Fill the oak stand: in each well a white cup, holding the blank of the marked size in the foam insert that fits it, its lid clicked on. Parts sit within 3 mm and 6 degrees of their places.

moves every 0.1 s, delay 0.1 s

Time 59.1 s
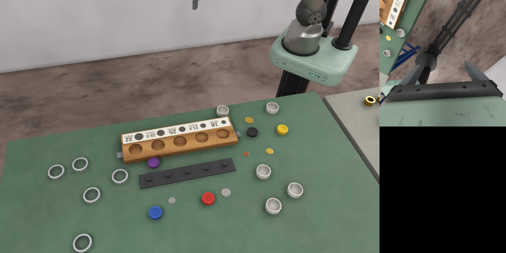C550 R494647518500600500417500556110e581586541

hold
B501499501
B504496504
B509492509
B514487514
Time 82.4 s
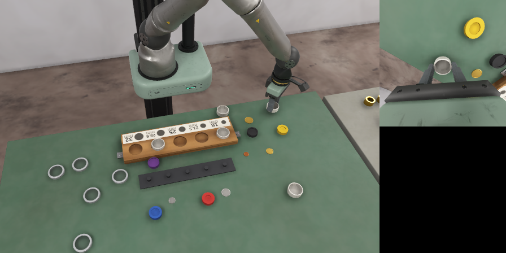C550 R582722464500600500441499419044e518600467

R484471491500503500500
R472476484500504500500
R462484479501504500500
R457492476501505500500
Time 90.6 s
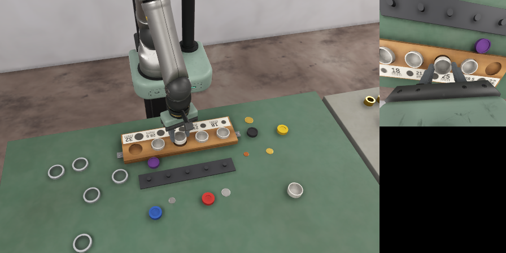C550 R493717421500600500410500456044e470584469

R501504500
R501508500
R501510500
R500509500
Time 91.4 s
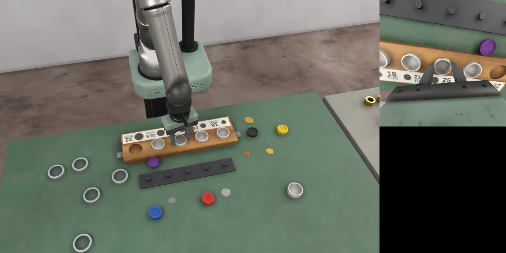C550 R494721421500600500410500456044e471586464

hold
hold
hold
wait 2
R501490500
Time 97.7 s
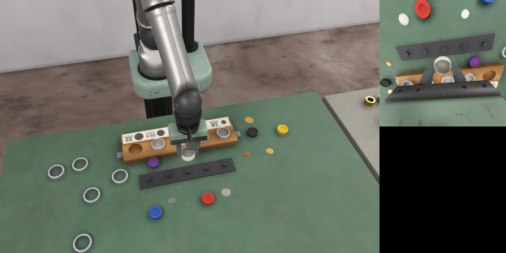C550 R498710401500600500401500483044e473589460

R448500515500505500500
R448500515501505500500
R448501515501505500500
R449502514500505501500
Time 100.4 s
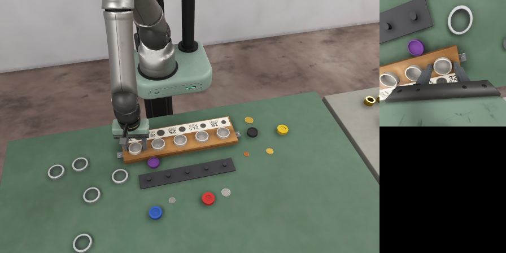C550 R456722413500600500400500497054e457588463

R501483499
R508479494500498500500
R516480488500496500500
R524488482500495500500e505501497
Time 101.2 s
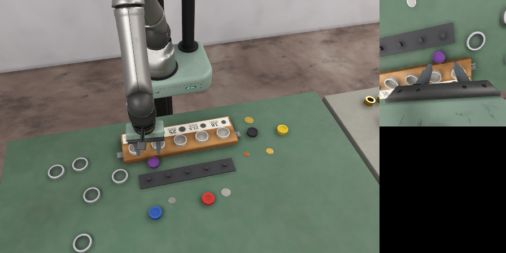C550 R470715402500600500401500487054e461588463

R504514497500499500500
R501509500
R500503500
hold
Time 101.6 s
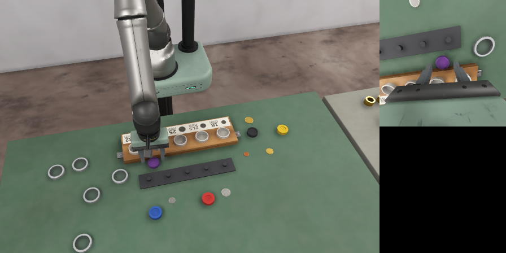C550 R471720401500600500401500485054e462591457

hold
R500507500
R501514501500500500497
R501513501
R500509500500500500497
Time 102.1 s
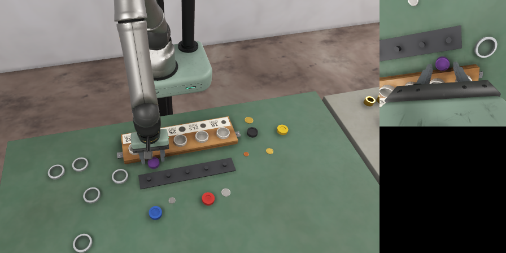C550 R472723401500600500401500485051e462592455

hold
R500501500
R500500501500500500497
hold
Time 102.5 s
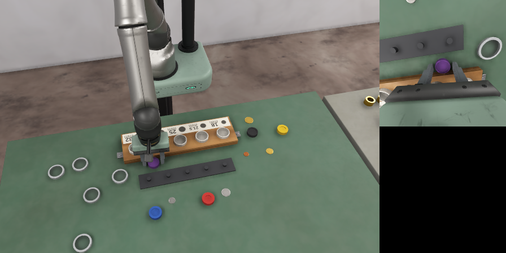C550 R472725401500600500401500485048e462593453

R500500500500500500497
hold
R500500500500500500497
hold
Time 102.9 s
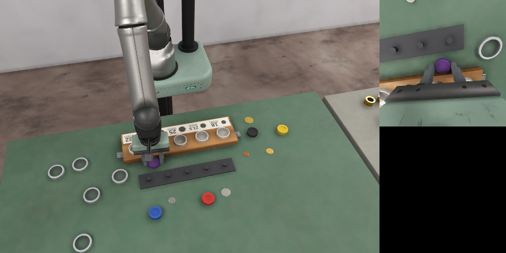C550 R472725401500600500401500485042e462593453

R500500500500500500497
hold
R500498499
R500491498500500500497
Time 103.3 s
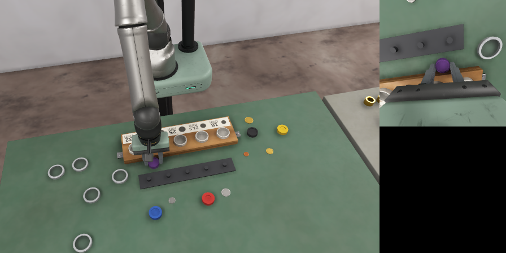C550 R472725401500600500401500485037e462593453

R500481498
R497471501500502500500
R491467507500504500500
R480473516500505500497
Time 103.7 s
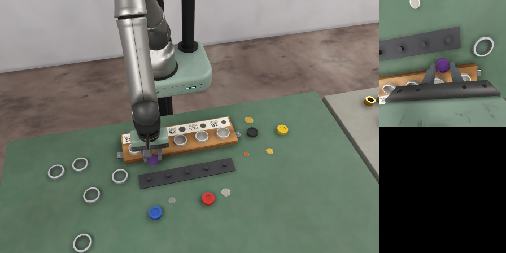C550 R471717401500600500401500486035e462590459

R470484524500505500496
R468496524500505500508
R473505521500505500500
R484513512501503500508
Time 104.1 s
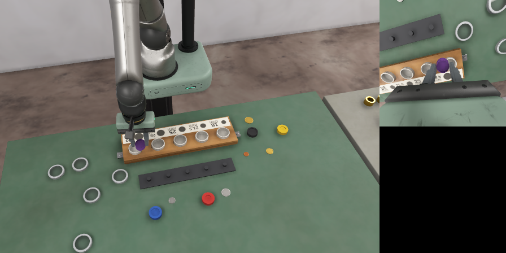C550 R460709410500600500400500494033e459584471

R494515504
R499510500500500501500
hold
hold
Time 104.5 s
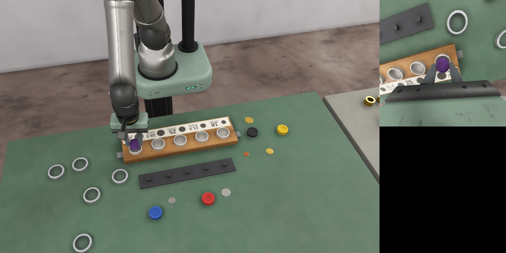C550 R456715413500600500400500497033e458585469

hold
hold
hold
R500504500
R500509500
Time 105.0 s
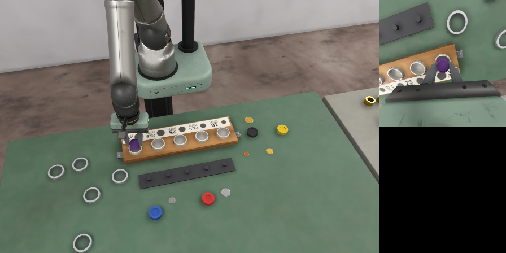C550 R456715413500600500400500497033e458585469

R500510500
R500509500
R500507500
R500504499
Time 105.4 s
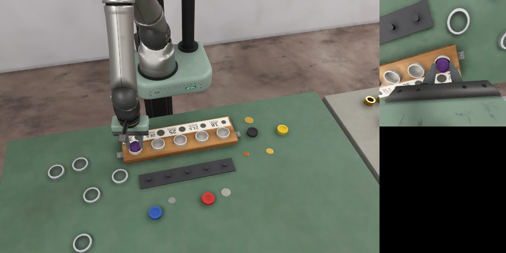C550 R456718413500600500400500497033e457586466

hold
R500500500500500500515
hold
hold
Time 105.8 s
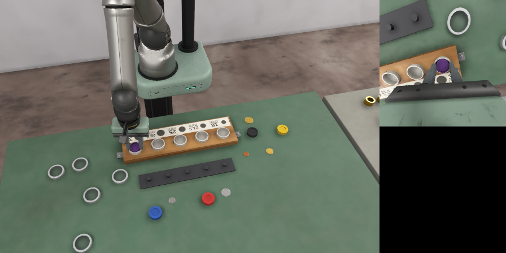C550 R455719413500600500400500497035e457587465

hold
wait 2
R500491499
R501483497
R506483485
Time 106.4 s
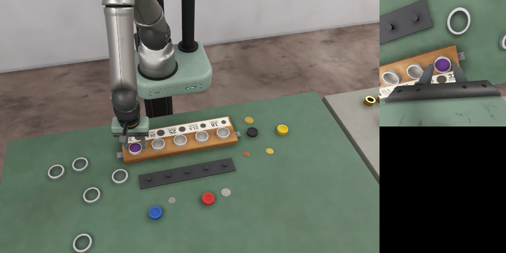C550 R455718412500600500400500497048e457586466

R511489470500500500508
R515494460
R516497457
R517499455
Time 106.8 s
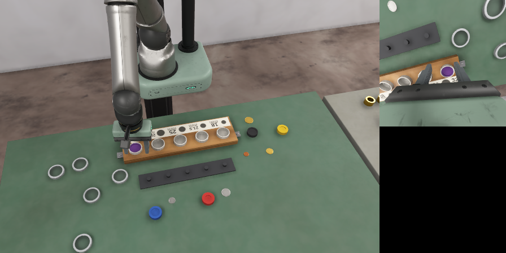C550 R460712401499600500400499497056e459588463

R517500454
R517500455
R517501455e501522471
R517502455e502524471
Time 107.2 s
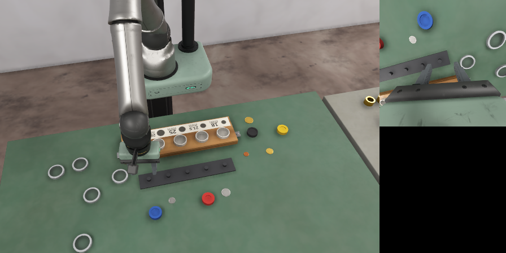C550 R467712381499600500400499497056e461596450

R516504456
R515508462500500499500
R511513469
R506515481
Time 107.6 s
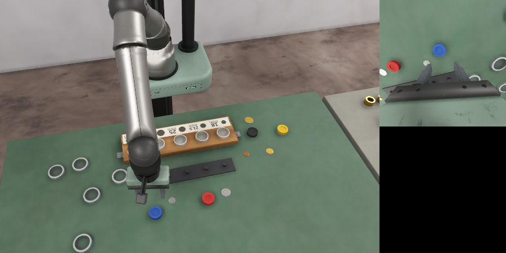C550 R475714362500600501400500497056e463607437

R503515492499500500500
R501509497
hold
hold
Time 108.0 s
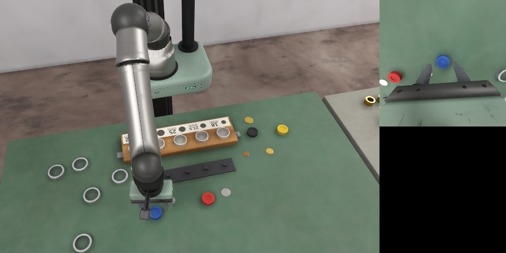C550 R476720356500600500400500497056e464613432

hold
R500507501
R500513501500500500497
R500513500
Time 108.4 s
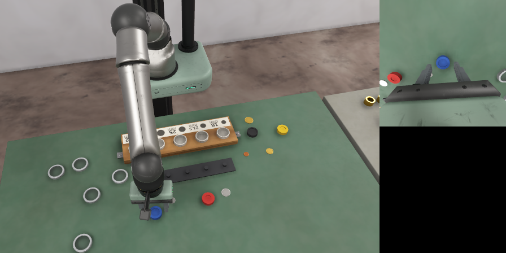C550 R476721356500600500400500497056e464614432

R500509500500500500497
R499504500
hold
hold
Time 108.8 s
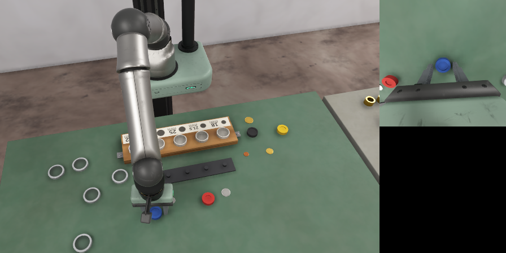C550 R476725357500600500400500497050e464616430

R500500500500500500497
hold
R500500500500500500497
hold
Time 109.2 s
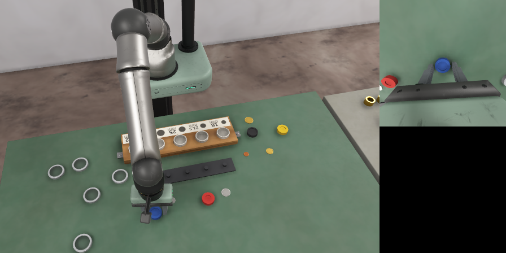C550 R476725357500600500400500497047e464616430

R500500500500500500497
hold
R500500500500500500497
hold
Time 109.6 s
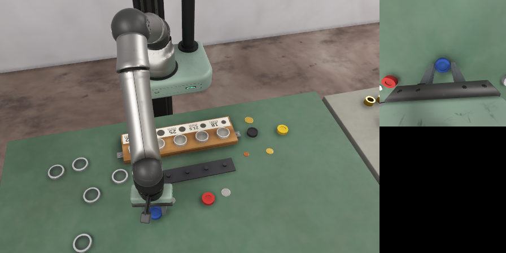C550 R476725357500600500400500497041e464616430

R500500500500500500497
hold
R500498500
R500490500
R501481501
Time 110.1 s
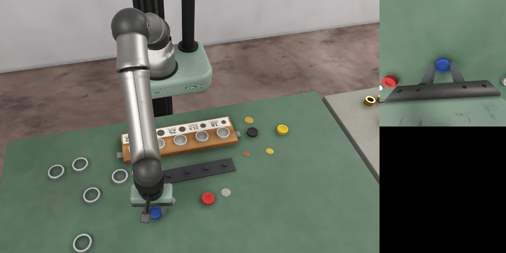C550 R476724357500600500400500497038e464616431

R502473507
R504469516
R508473529
R512482541
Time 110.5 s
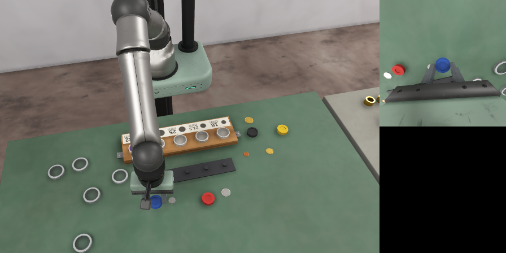C550 R477712362500600500400500497038e464608436

R513491547
R513496548
R513499548
R513500548
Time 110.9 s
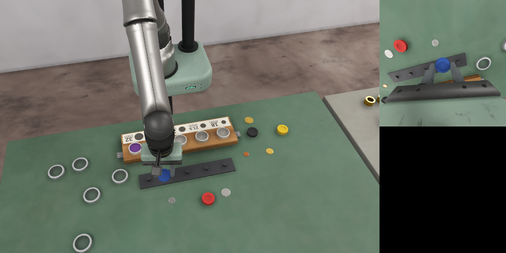C550 R483709382500600500400500497038e467595450

R513500548
R513500548
R512501548
R512502547
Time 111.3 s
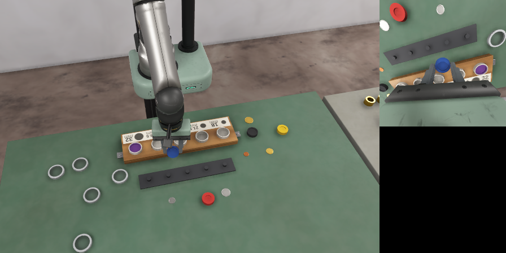C550 R489709404500600500400500497038e470587464

R511504542
R509507534
R506512520
R503514507
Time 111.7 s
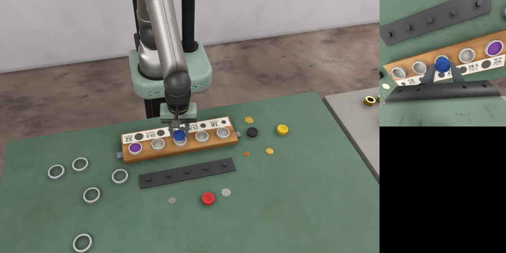C550 R493711421500600500400500497038e472582474

R501510501
hold
hold
hold
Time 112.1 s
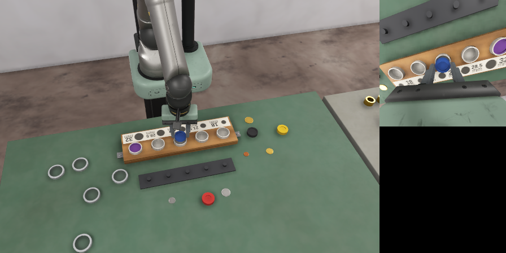C550 R494715422500600500400500497038e473583471

R499504500
R498508500
R499510499
R500509499
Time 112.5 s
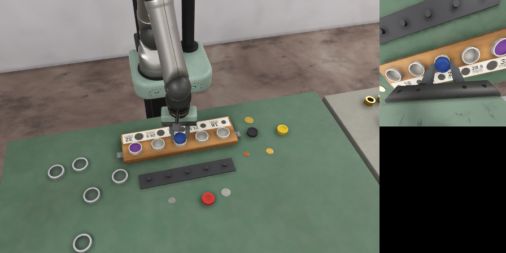C550 R493717422500600500400500497038e473584470

R500507500
hold
R500501500
R500500500500500500509
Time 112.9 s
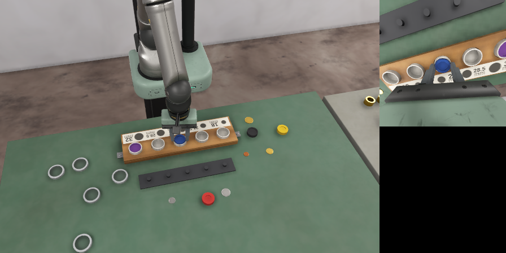C550 R493719421500600500400500497038e474585467

hold
hold
hold
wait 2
R500491500
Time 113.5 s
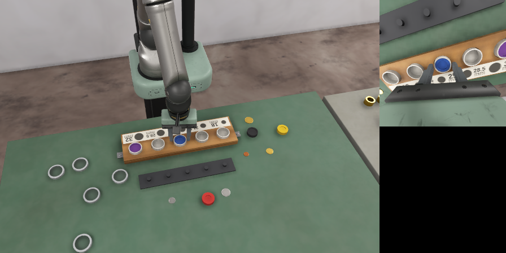C550 R493719421500600500400500497047e474585467

R501483497
R506484485
R512489471500500500508
R516494463500499500500e502510479
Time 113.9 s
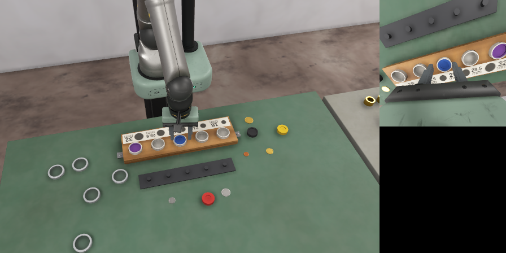C550 R495713417500600500400500497047e473584470

R518497459e503514473
R519499457e506516471
R519500457e507518472
R518500457499499500500
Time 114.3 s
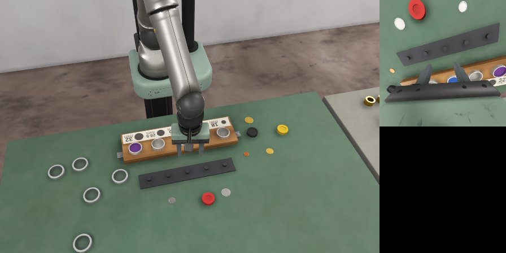C550 R503712398500600500400500496055e475590459

R518501457
R519502457500499500500
R518504458
R515509464499499500500
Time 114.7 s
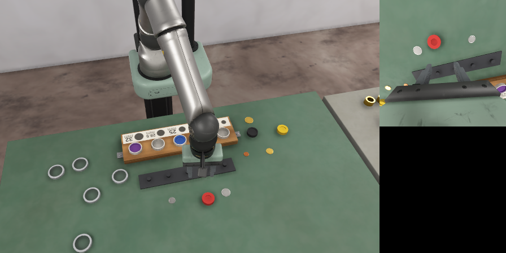C550 R512713379500600501400500495055e479599446

R513513471
R508514482
R503514492
R501509498
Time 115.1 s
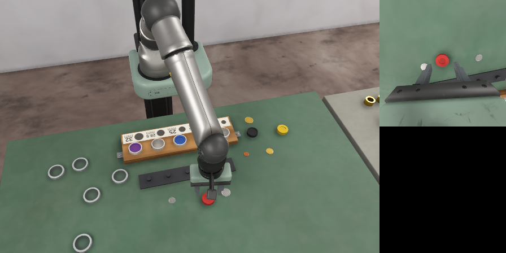C550 R516718368500600500400500494055e483609437

hold
hold
hold
hold
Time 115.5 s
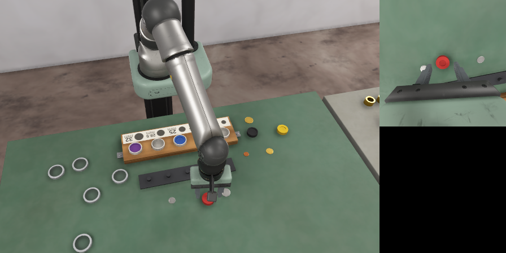C550 R516720368500600500400500494055e484611436

R499507500
R499513500500500500497
R500513500
R501509500500500500497
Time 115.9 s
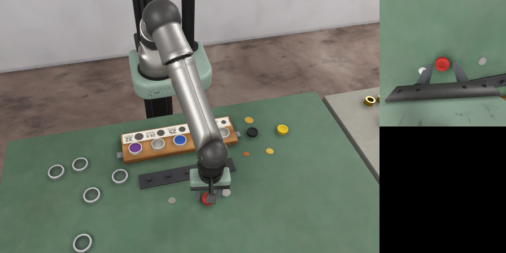C550 R516723368500600500400500494052e484612435

R500505500
hold
hold
R500499500500500500497
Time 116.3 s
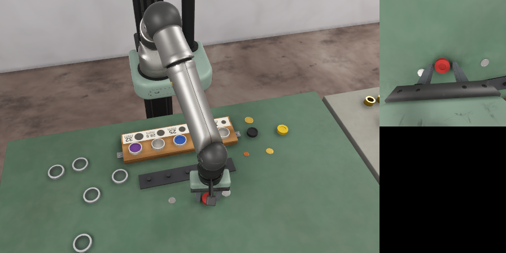C550 R516725368500600500400500494049e484613434

hold
R500500500500500500497
hold
R500500500500500500497
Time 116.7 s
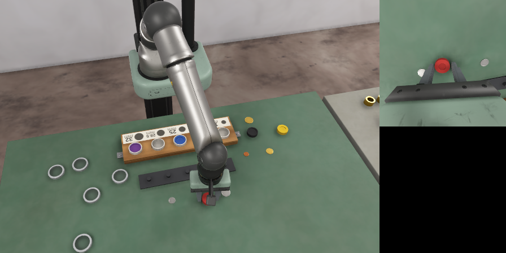C550 R516725368500600500400500494043e484613434

hold
R500500500500500500497
hold
R500500500500500500497
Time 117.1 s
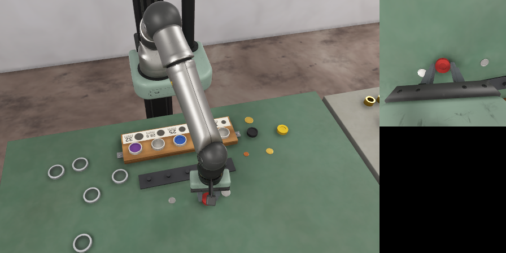C550 R516725368500600500400500494038e484613434

hold
R500499500
R500490501
R501479502
R503470510500497500500
R505467520500493500500
